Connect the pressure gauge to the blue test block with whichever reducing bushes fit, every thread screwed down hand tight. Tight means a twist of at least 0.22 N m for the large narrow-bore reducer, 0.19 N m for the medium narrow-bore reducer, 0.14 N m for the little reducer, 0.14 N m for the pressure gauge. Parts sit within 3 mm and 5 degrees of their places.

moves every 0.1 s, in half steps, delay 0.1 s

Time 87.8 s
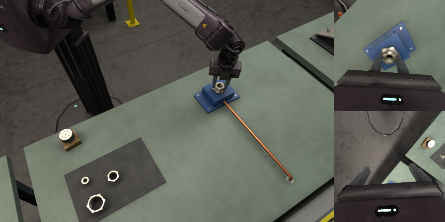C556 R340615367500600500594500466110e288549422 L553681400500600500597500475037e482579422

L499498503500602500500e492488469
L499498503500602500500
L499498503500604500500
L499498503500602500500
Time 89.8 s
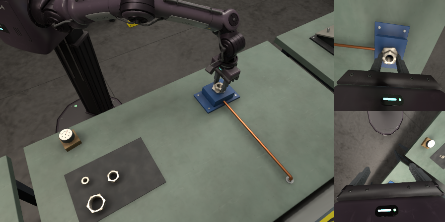C556 R340615367500600500594500466110e288549422 L553682401500600500455500589037e480586396

L499496503499558498500
L499496503500544500500
L499496503500528500500
L499496503500512500500
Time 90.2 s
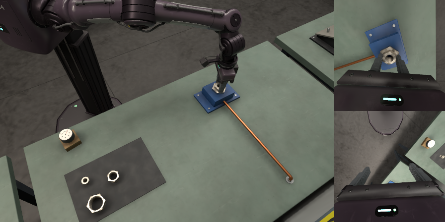C556 R340615367500600500594500466110e288549423 L553682400500600500491500600037e480590394

hold
hold
L497496503500506500514
hold
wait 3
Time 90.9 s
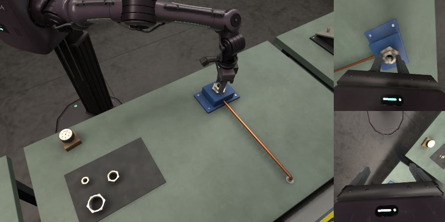C556 R340615367500600500594500466110e288549422 L553682401500600500495500600038e480590394

hold
hold
hold
hold
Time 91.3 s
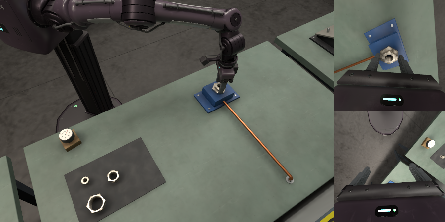C556 R340615367500600500594500466110e288549422 L553681401500600500497500600051e480590394

hold
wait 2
L498478501499488498500
L498462501499476498500
L496472501500482500500e496474512
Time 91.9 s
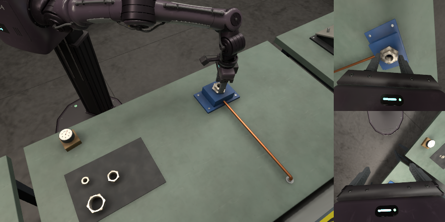C556 R340615367500600500594500466110e288549422 L554680401500600500493500600051e480589394

Le497472519
Le497472520
Le495474521
Le496476523
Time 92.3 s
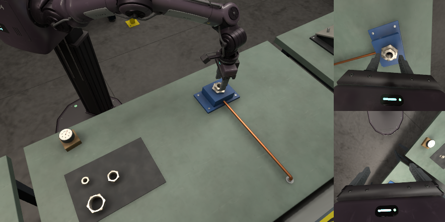C556 R340615367500600500594500466110e288549422 L553677400500600500485500599051e479582397

Le496478523
Le499480524
Le499484524
Le499488524
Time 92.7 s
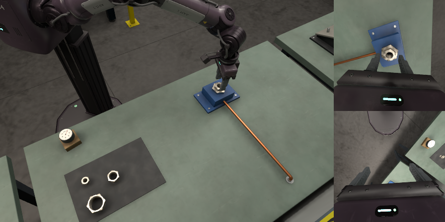C556 R340615367500600500594500466110e288549422 L553677400500600500485500599051e477576403

Le501490525
Le501492525
Le503496525
L494496500500496500494e502496521
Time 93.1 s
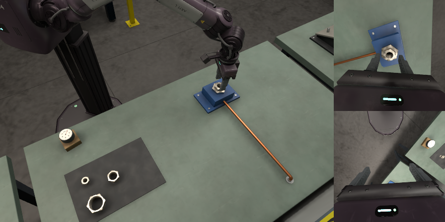C556 R340614367500600500594500466110e288549422 L553677400500600500485500599051e477573409

L474480484500478500500e487478505
L453470467500456500500e472462494
L432476452500448500500
L417490442500446500500
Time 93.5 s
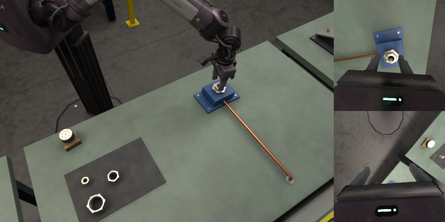C556 R340615367500600500594500466110e288549422 L550674398500600500473500596051e474567411

L416500439500446500500
L415502437500448500500e484478513
L415502437500448500500
L413502438498446501500
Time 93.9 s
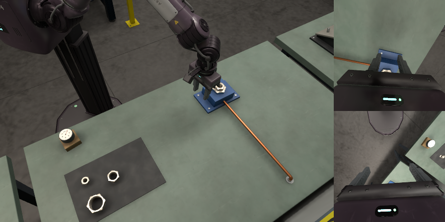C556 R340615367500600500594500466110e288549422 L529673382501600500433500574045e467559412

L413504438498446501500
L413502438500448500500
L413502438501448502500
L413504438498446501500
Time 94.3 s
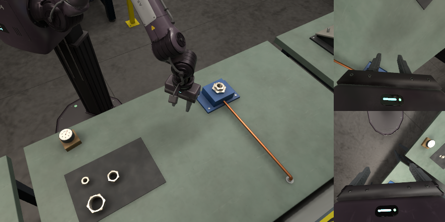C556 R340615367500600500594500466110e288549422 L510674367501600500409501541045e465557414

L413504438498446501500
L415502437500446500500
L415502437500446500500
L413504438498446501500
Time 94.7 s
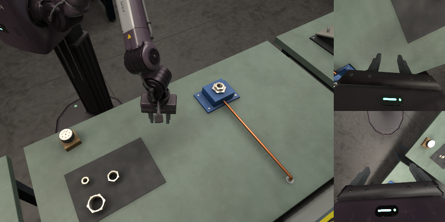C556 R340615367500600500594500466110e288549422 L491674353501600500400501500045e468560412

L413504438498446501500
L413502438500446500500
L413502438500446500500
L413502438500446500500
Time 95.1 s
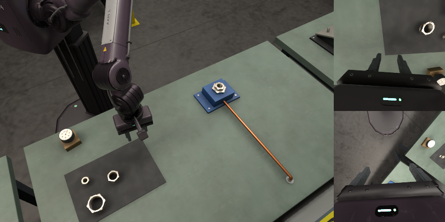C556 R340615367500600500594500466110e288549422 L472675338500600500409500459045e472567404

L413504438500448500500
L415502437498448501500
L415502437498446501500
L414502439498446501500
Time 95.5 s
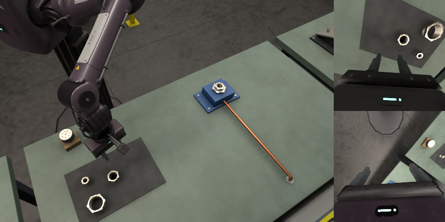C556 R340615367500600500594500466110e288549422 L455677325501600500429501430045e472576389

L417508442498446501500
L428516449498448501500
L447524465498452501500e452504450
L467526481498458501500e465504466
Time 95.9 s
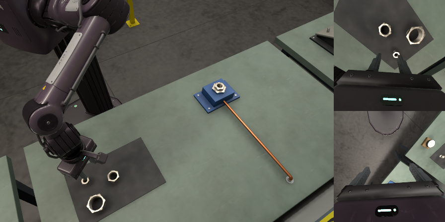C556 R340615367500600500594500466110e288549423 L436679310501600500469501405045e462578374

L484520491498468501500
L495512498498478501500
L499506503
L499500503500498500500
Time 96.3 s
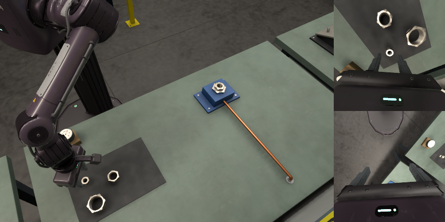C556 R340614367500600500594500466110e288549423 L431684307500600500494500400045e458580369

hold
hold
L499514503498498501500
L499530503
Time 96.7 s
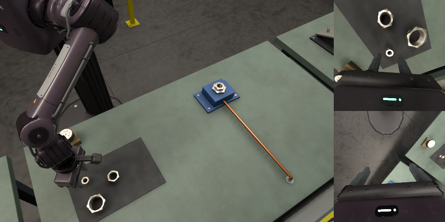C556 R340615367500600500594500466110e288549423 L431685307500600500495500400045e457580369

L499534503500498500500
L501530502500496500500
L499522503
L499512503
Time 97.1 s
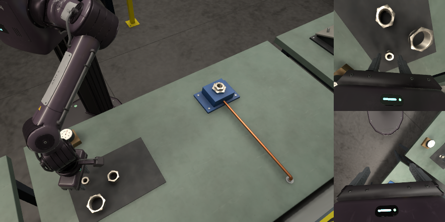C556 R340615367500600500594500466110e288549423 L431692306500600500498500400045e457583367

L499504503
hold
hold
L499498503500500500460
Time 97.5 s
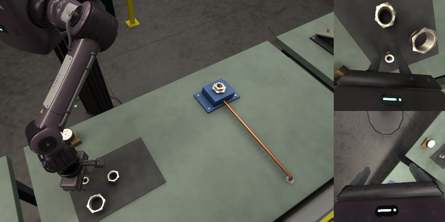C556 R340614367500600500594500466110e288549423 L431694306500600500498500400045e457584366

L499498503500500500460
L499498503500500500460
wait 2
L501496502500500500465
hold
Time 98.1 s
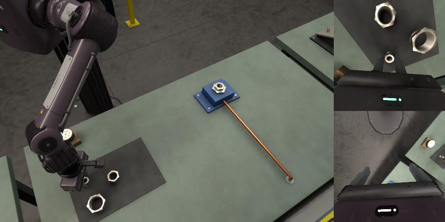C556 R340615367500600500594500466110e288549423 L431694306500600500498500400028e457584366

L499498503
hold
hold
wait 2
L500476504
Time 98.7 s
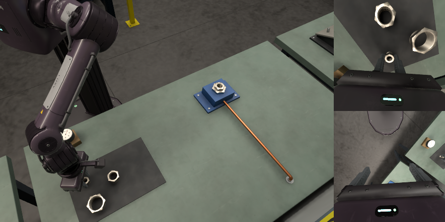C556 R340615367500600500594500466110e288549423 L431694306500600500498500400024e457584366

L500452504500498500500
L502430506499486498500
L509416512499472498500
L524420523500464500500
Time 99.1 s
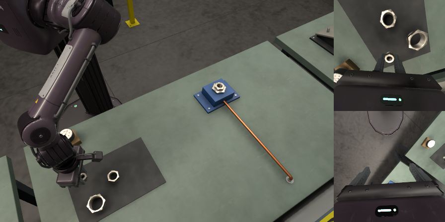C556 R340615367500600500594500466110e288549423 L432683307500600499506499400024e458581369

L542434535500464500500
L562452549502464499500e547500553
L575468559502464499500e544494562
L581482565500464500500e536484570
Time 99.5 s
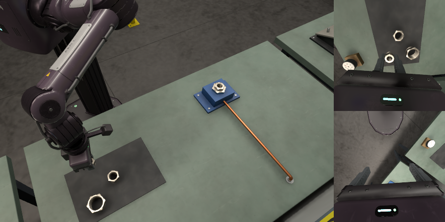C556 R340614367500600500594500466110e288549423 L440671314500600499530499405024e468579380

L583492568500464500500e530484572
L584496570502464499500e528492571
L585498568501464497500e521492569
L585498568499466498500e514488568
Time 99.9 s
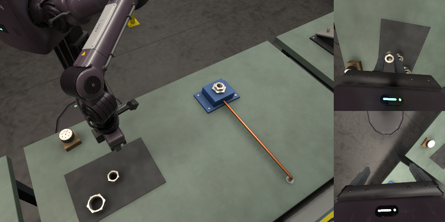C556 R340615367500600500594500466110e288549423 L459669328499600500555500417024e476577398

L585498570500466500500e506482564
L585498568502464499500
L585498568502464499500
L585496568500464500500e502496553
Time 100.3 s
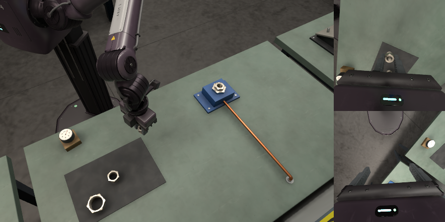C556 R340615367500600500594500466110e288549422 L481669344500600500578500438024e478573413

L585496568499464498500e500500549
L583498568499466498500
L582498567500466500500
L584498566500464500500
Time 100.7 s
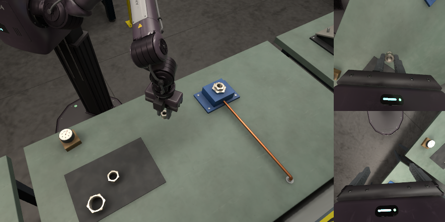C556 R340615367500600500594500466110e288549422 L500669359500600499592500461024e477571425

L584498566502464499500
L584496566502464499500
L582496567499464498500
L583498568499466498500
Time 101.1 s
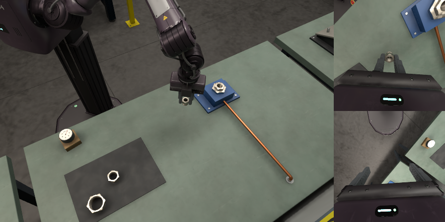C556 R340615367500600500594500466110e288549422 L516669372499600500599501485024e477571431

L585498568500466500500
L584498566500464500500
L581498565499464498500
L578502562501464497500
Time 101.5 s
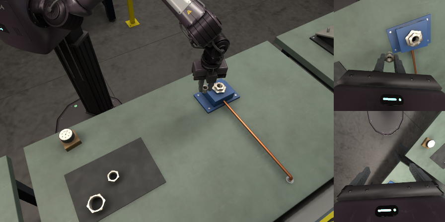C556 R340615367500600500594500466110e288549422 L538669388499600500599501516024e478574431

L570506556502466499500
L551510542500474500500
L533512530499484498500
L518512519
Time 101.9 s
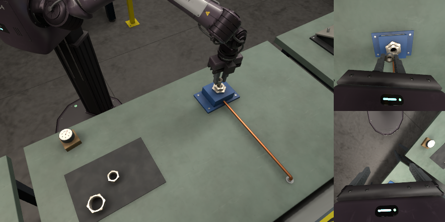C556 R340615367500600500594500466110e288549422 L551671398499600500593501537024e482580427

L508510510
L501506504
L499500503500498500500
hold
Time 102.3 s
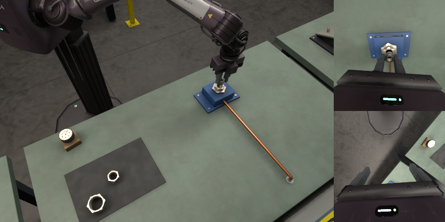C556 R340615367500600500594500466110e288549422 L554673400500600500592500539024e483583426

L497498503500500500500
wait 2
L498504501
L498508501
L496510501
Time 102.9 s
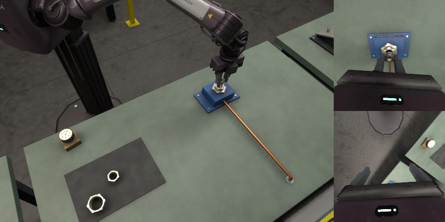C556 R340615367500600500594500466110e288549422 L554674400500600500592500540024e483583426

L497508503
L497508503
L499506503
L499506503
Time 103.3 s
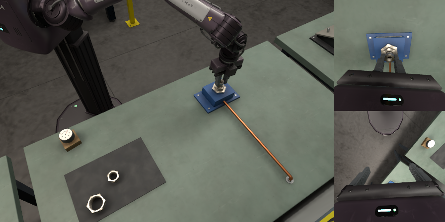C556 R340615367500600500594500466110e288549422 L554676400500600500592500540024e483584427

L499506503
L498504501
L499502503
hold
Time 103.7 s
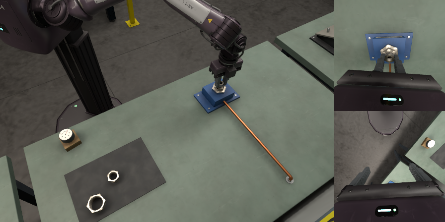C556 R340615367500600500594500466110e288549422 L554678400500600500592500540024e484585427

hold
hold
L496500501500544500500
L496500501500588500500
L497500503500602500500
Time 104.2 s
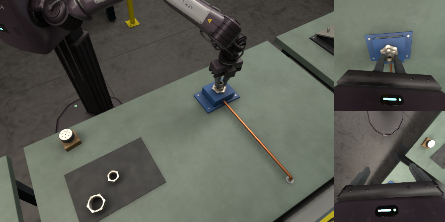C556 R340615367500600500594500466110e288549422 L554678400500600500596500527024e484584426

L497500503500602500500
L497500503500602500500
L497500503500604500500
L497500503500602500500
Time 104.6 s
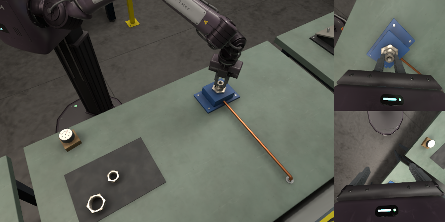C556 R340615367500600500594500466110e288549422 L553678400500600500587500450024e481579423

L499500503500602500500
L500500504500602500500
L500500504500602500500
L500500504500602500500
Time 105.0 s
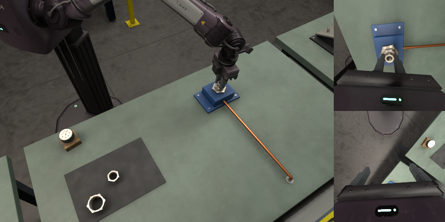C556 R340615367500600500594500466110e288549422 L553678400500600500525500403024e480575419

L499500503500602500500
L499500503500602500500
L499500503500602500500
L499500503500602500500
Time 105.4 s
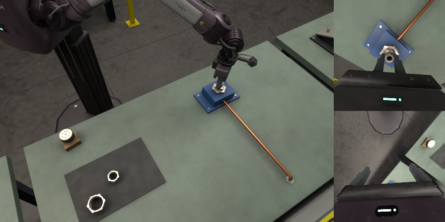C556 R340615367500600500594500466110e288549422 L553678401500600500448500415024e478573413

L499500503500602500500
L501500502500602500500
L499500503500602500500
L498500501500602500500
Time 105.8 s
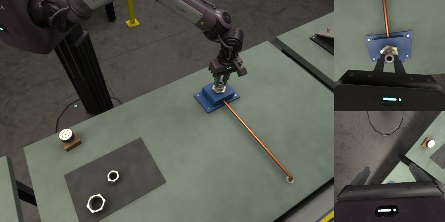C556 R340615367500600500594500466110e288549422 L553678401500600500403500477024e478574408

L498500501500594500500
L498500501500558500500
L498498501500520500500
hold
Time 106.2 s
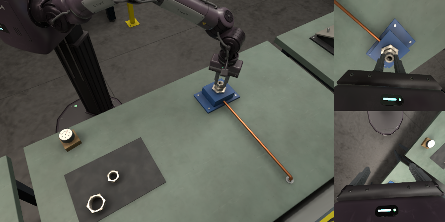C556 R340615367500600500594500466110e288549422 L554678401500600500409500540024e478576404

hold
L496500501500498500512
hold
hold
hold
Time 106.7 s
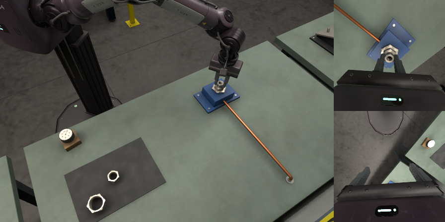C556 R340615367500600500594500466110e288549422 L554678401500600500409500542024e478576404

hold
hold
L501496502500474500500
L501496502500432500500
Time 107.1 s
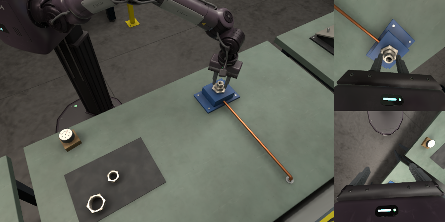C556 R340615367500600500594500466110e288549422 L553679401500600500409500542036e478576403

L499496503500406500500
L497496503499398498500
L497496503499396498500
L498496501500396500500
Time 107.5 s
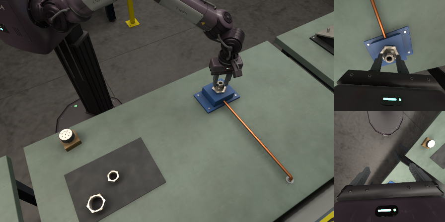C556 R340615367500600500594500466110e288549422 L553678401500600500402500479036e477574408

L498496501500396500500
L501496502500398500500
L499496503500398500500
L499498503500396500500
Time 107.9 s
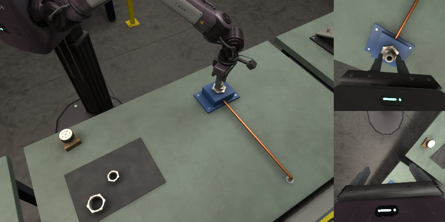C556 R340615367500600500594500466110e288549422 L553678401500600500448500415036e478573413

L499496503500396500500
L499496503500398500500
L498496501500398500500
L499498503502396499500
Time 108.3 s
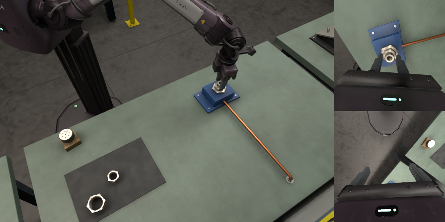C556 R340615367500600500594500466110e288549422 L553677401500600499526499403036e479575419

L499498503502396499500
L497500503500398500500
L498498501500398500500
L499498503500398500500
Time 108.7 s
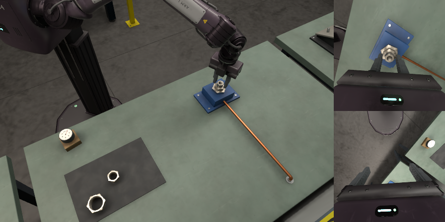C556 R340615367500600500594500466110e288549422 L553677401500600500587500451036e481579424

L499498503500396500500
L496498501500396500500
L498500501500398500500
L499500503500398500500
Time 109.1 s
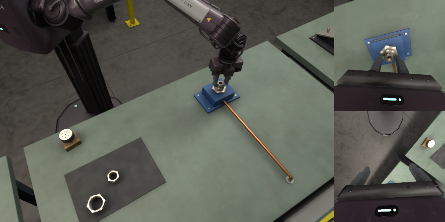C556 R340615367500600500594500466110e288549422 L553677401500600500596500530036e483584427

L499498503500398500500
L499498503500396500500e507524502
L497498503500396500500e504512499
L496498501500396500500e502504493
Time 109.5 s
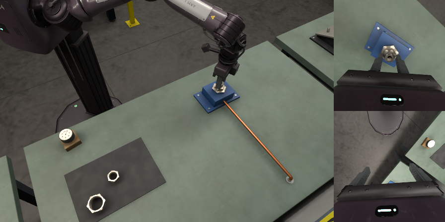C556 R340615367500600500594500466110e288549422 L554677401500600500545500589036e485590429

L497498503500420500500
L499498503500464500500
hold
hold
